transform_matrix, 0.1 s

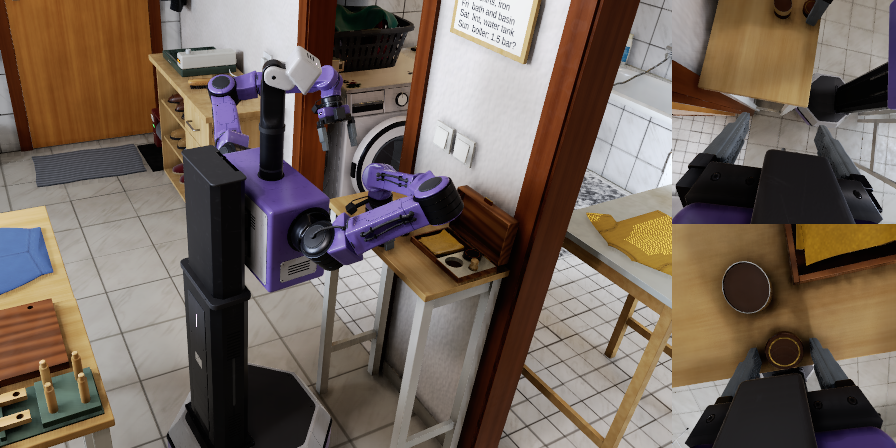R 368 -100 14, 17 -2 -99, -9 -100 0, 70. L 434 244 153, -4 -50 -86, -100 7 0, 94. Base. Camera -653 -1276 1011, 50 69 -53, 83 -55 8
right matrix: 0.982 -0.085 0.168 0.368 -0.083 -0.996 -0.018 -0.100 0.169 0.003 -0.986 0.014; gripper: 0.070
left matrix: -0.060 -0.998 -0.037 0.434 -0.863 0.070 -0.501 0.244 0.502 0.002 -0.865 0.153; gripper: 0.094
base: 0.000 0.000 0.000

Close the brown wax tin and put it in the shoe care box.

right matrix: 0.982 -0.085 0.167 0.368 -0.083 -0.996 -0.018 -0.100 0.168 0.003 -0.986 0.014
left matrix: -0.059 -0.998 -0.036 0.434 -0.863 0.070 -0.501 0.244 0.502 0.002 -0.865 0.153
